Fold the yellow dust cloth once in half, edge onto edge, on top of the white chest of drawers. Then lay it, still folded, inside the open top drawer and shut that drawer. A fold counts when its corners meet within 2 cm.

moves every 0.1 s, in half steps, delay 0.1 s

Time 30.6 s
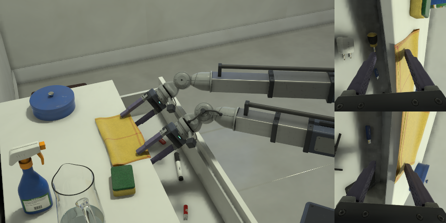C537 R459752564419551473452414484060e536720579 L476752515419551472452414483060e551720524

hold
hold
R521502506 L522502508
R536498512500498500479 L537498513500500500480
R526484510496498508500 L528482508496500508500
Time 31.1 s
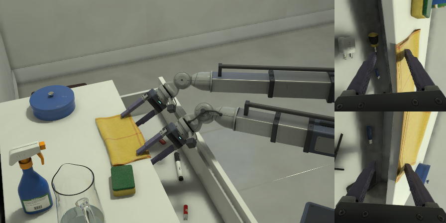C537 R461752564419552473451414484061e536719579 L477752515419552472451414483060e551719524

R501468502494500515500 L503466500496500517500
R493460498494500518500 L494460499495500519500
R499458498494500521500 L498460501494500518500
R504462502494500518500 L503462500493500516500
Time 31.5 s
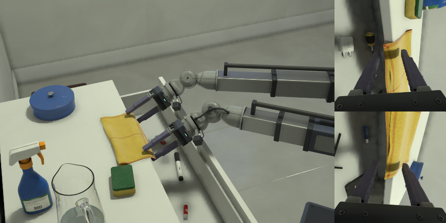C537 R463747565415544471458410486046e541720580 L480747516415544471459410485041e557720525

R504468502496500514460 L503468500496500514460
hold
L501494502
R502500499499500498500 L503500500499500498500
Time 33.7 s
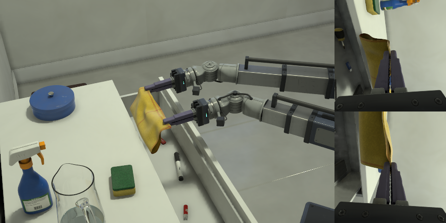C537 R477725577406508468492400498002e561720591 L494725528406508468492400498002e575720535

hold
hold
hold
hold
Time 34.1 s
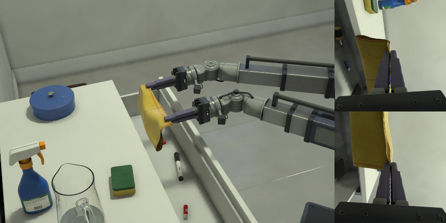C537 R478724578406507468494400498002e561720592 L495724529406507468494400498002e575720536

hold
hold
hold
hold
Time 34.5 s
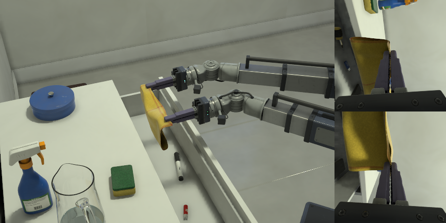C537 R478724578406507468493400498002e561720592 L495724529406507468494400498002e575720536

hold
hold
hold
hold
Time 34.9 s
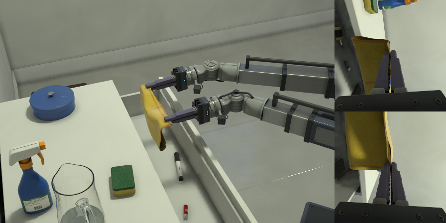C537 R478724577406507468493400498002e561720592 L495724529406507468494400498002e575720536

hold
hold
hold
hold
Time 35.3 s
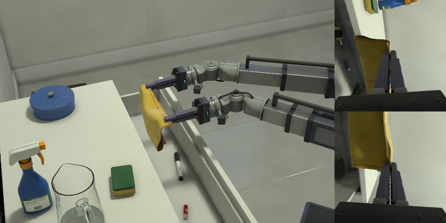C537 R478724577406507468493400498002e561720592 L495724529406507468494400498002e575720536

hold
hold
hold
hold
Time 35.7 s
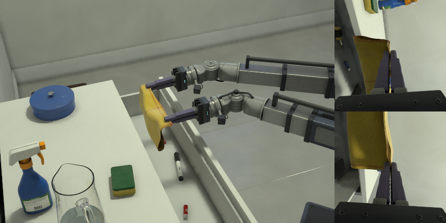C537 R478724577406507468493400498002e561720592 L495724529406507468494400498002e575720536

hold
hold
hold
hold
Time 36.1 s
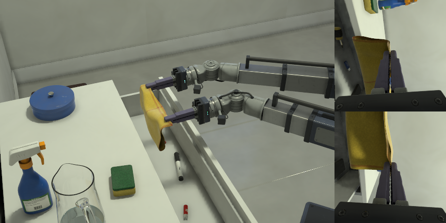C537 R478724577406507468493400498002e561720592 L495724529406507468494400498002e575720536

hold
hold
hold
hold
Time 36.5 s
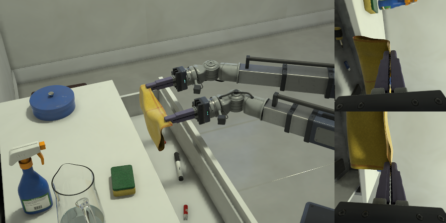C537 R478724577406507468493400498002e561720592 L495724529406507468494400498002e575720536

R495514512502500493500 L495514512502500493500
R486532527506500485500 L486532527506500485500
R475552539509500477500 L475552539509500477500
R472566539511500470500 L471566540510500471500
R472574529512500467500 L472574529512500467500
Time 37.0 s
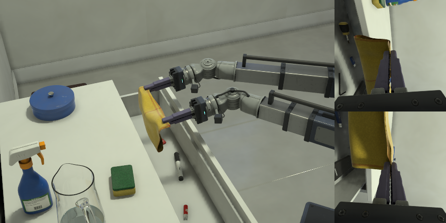C537 R475730582407516468485401495002e558720596 L492730533407516468485401494002e572720540

R476572512512500467500 L476572512512500467500
R477570498513500466500 L477572498513500466500
R476570493513502466500 L475570492513500466500
R467568488513502466500 L467568488513500466500
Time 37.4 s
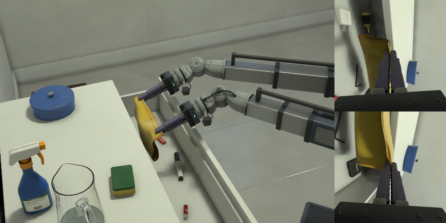C537 R470745585413540470462408487002e548720598 L486745537413540470462408487002e562720543

R459562485512500467500 L459562485512500467500
R452558483512500467500 L455558483510500468500
R459554485510500468500 L459552485510500468500
R486552493510500468500 L486550493511500470500
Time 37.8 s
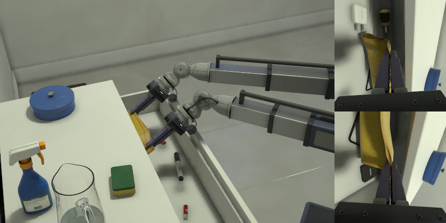C537 R461758583425561475442421480002e533720594 L478758534425561474442421480002e548720539

R518550506512500467500 L518550506513500469500
R540548514512500467500 L540548514512500467500
R547544516512500467500 L547546516512500467500
R547542516513500466500 L547542516513500466500
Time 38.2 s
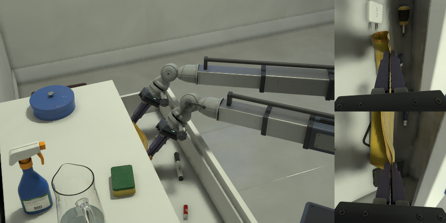C537 R462769583441578480426438475002e524720591 L479769534441578480426438475002e539720537

R546538514513500466500 L544538516513500466500
R540532514512500467500 L540532514512500467500
R533528512512500467500 L535528510512500467500
R525520508510498474500 L525520508510500474500
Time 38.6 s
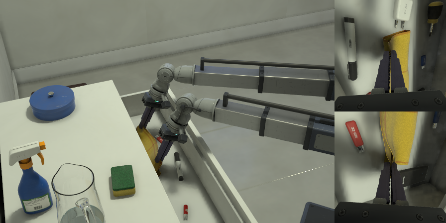C537 R472777586461591487413459471002e520720590 L488777538461591487414459470002e536720536

R517510504508500481500 L515510506508500481500
L508504504
R503500500502500496500
hold
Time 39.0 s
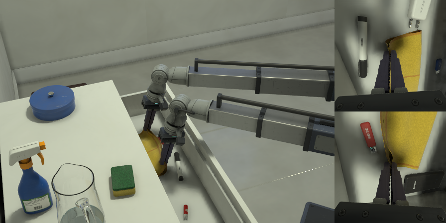C537 R475780587475596492409473469002e516720589 L492780539475596492409473469002e531720535

hold
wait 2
R501496502500500500532 L503496500500500500532
hold
hold
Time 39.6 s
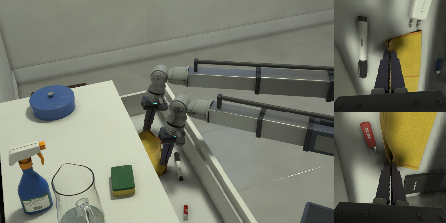C537 R475780587475597492409474469002e515720589 L492780539474596492409473469002e531720535

hold
R502496499
hold
hold
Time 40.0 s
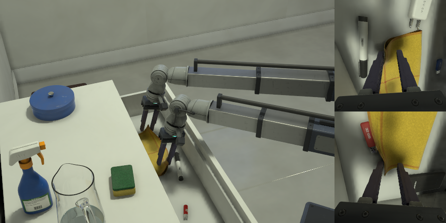C537 R475780587475597492409474469033e515720589 L492780539475596492409473469031e531720535

hold
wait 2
R503494500498500501500 L500496500
R500490500496500508500 L500490500496500508500
R500484500494500518500 L499484498494500518500
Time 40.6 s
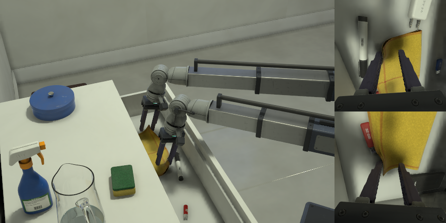C537 R475780587475596491409473469034e515720589 L491780539474596491409473469034e531720535

R497474500490500529500 L499476498490500529500
R495466497488500536500 L495466497487500534500
R488458495487500537500 L488458495487500537500
R484452493487500537500 L482452494487500537500
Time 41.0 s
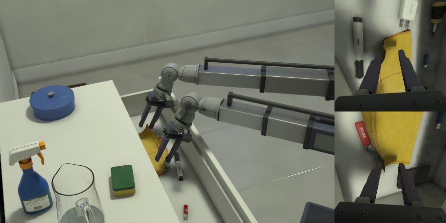C537 R474775587456588485416453471034e525720591 L490775538456588485417453471034e540720537

R483446496487500537500 L485446494487500537500
R489440496485500538500 L490442498487500537500
R496436498486500540500 L497436500486500540500
R502434499488500539500 L502434499488500539500
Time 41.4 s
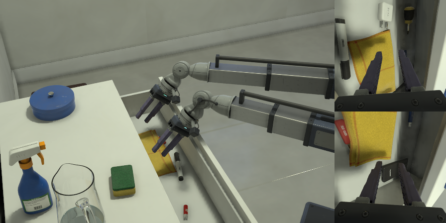C537 R471765586434572477432430477034e535719595 L487765537434572477432431476034e550719540

R506430501487500537500 L506430501487502537500
R511426501487500537482 L505424496487500537500
R537430498488500533500 L507424484487500537500
R566438492490500529475 L508426462487500534500
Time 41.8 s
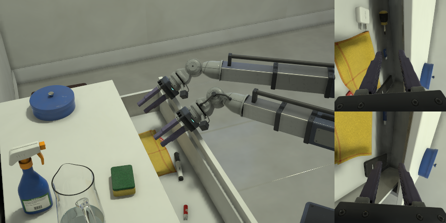C537 R472751586418550472453413484034e546720597 L488751537418549472453413484034e560720542

R589454489492500519500 L500428440488500533500
R598472487496500511485 L483434429490500529500
R600488483 L459450425492500522500
R598494481500500500495 L441464429494500515500
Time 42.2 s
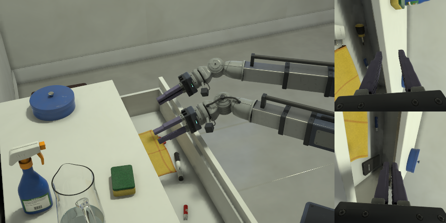C537 R490744584413538470464408488005e566720596 L486738525409529469473404491034e566720534

R598498481 L444478445
R598502484 L459488463498500504500
R597512492502500493500 L479494481
R589522501504500489500 L492496494
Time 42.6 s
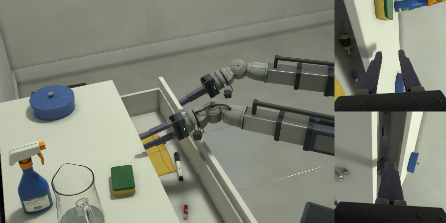C537 R510744580413539471463408487000e587720592 L476735515408524469477403492034e557720525

R562540509506500479500
R533556509510498471500
R508564504512498467500
R499562498512500467500
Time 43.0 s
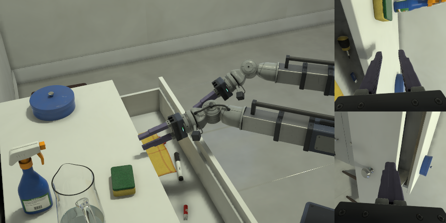C537 R521753581420554472449416483000e596720591 L475734514408524469478403493034e556720525

R492548496511500473500
R490532498508500481500
R493516498
hold
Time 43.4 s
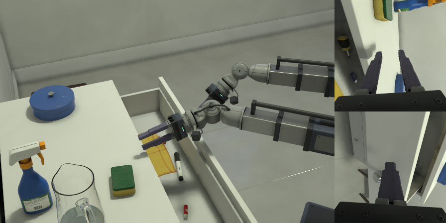C537 R520762580431568476436427478000e588720589 L475735515408524469478403493034e556720525

hold
R500500500500500500500
hold
L503496497
R499498498 L512496483
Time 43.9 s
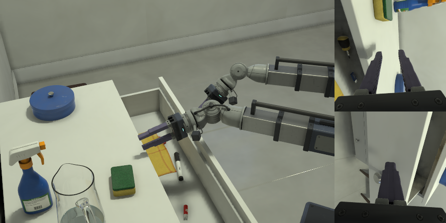C537 R519763580431569476435427478000e587720589 L475735515408524469478403493034e556720525

R495498497 L522494464500500503500
R492498496 L534492444
R492498496 L542490432498500504500
R492498496 L547490425498500504500
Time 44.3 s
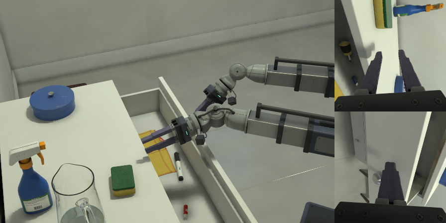C537 R518763580431569476435427478000e586720588 L479734508408522469479403493034e560720519

R492498496 L546490423498498504500
L547490422498498504500
L545490426498500504500
L537492441
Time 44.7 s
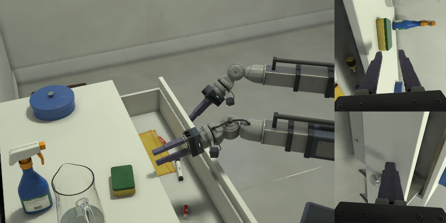C537 R517763579431569476435427478000e584720588 L489732490407520468481402494034e573720503

L525494458500500503500
L512496480
L505496493
hold
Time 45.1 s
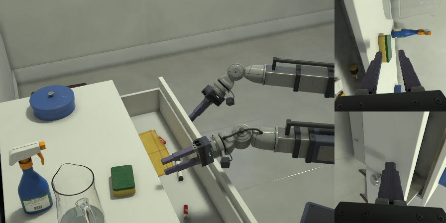C537 R517763579431569476435427478000e584720588 L493731483407518469483402494034e576720498

hold
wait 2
R493498498
R486498496
R482498494
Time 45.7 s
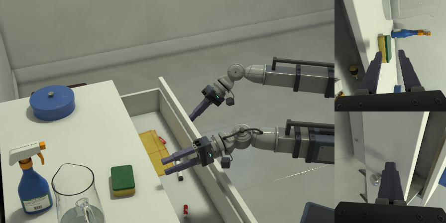C537 R516763579431569476435427478000e584720588 L494731483407518469483402494034e576720498

R482498494
R475498492
R465498490
R453498484
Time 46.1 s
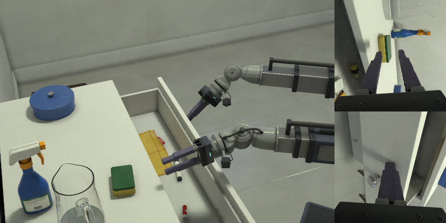C537 R513763578431569476435427478000e580720587 L494731483407518469483402494034e576720498

R445498481
R431498476
R420498473
R412498469
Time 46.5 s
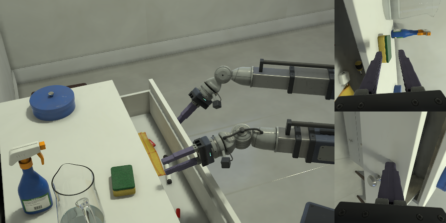C537 R503763574431569476435427478000e570720584 L494731483407518469483402494034e576720498

R411498470
R413498470
R415498472
R415498472
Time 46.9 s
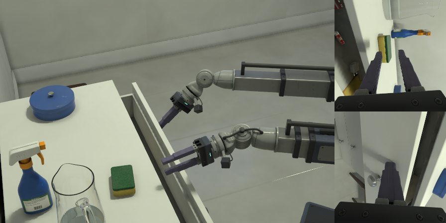C537 R486763568431569476435427478000e553720580 L494731483407518468483402494034e576720498

R419498474
R432498478
R452498485
R468498490
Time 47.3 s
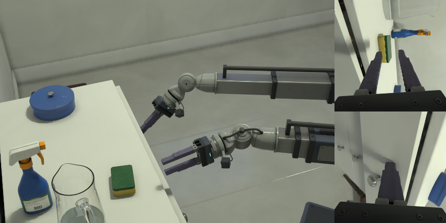C537 R470763563431569476435427478000e538720575 L493731483407518469483402494034e576720498

R476498493
R481498495
R486498496
R492496496
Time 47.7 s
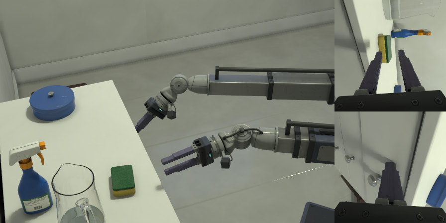C537 R464763561431569476435427478000e532720574 L493731483407518469483402494034e576720498

R496496498
R499498498
hold
hold
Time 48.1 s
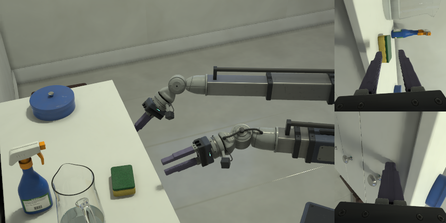C537 R463763561431569476435427478000e531720574 L493731483407518469483402494034e576720498

hold
hold
hold
hold
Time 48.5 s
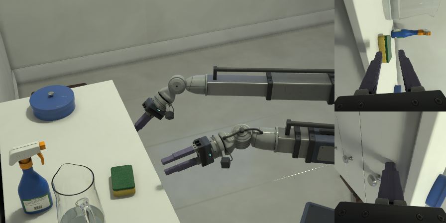C537 R463763561431569476435427478000e531720574 L493731483407518469483402494034e576720498

hold
hold
hold
R496498498
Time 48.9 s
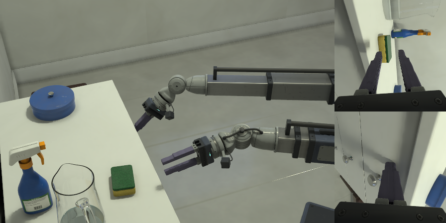C537 R463763561431569476435427478000e531720574 L493731483407518469483402494034e576720498

R493498498
R492498496
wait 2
R515496506
R541494515498500504519
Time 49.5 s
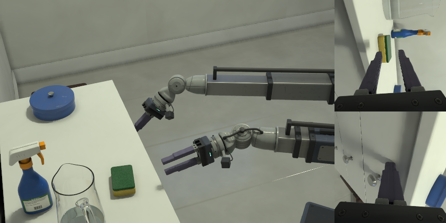C537 R463763561431569476435427478000e530720574 L494731483407518469483402494034e576720498

R575486528498500507500
R591480534498500510540
R581480529496500511500
R558484520496500508500
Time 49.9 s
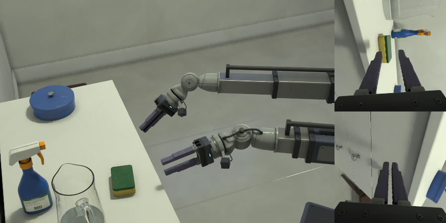C537 R475761565429566476438425478010e545720577 L493731483407518468483402494034e576720498

R529492513
R509496505
hold
hold
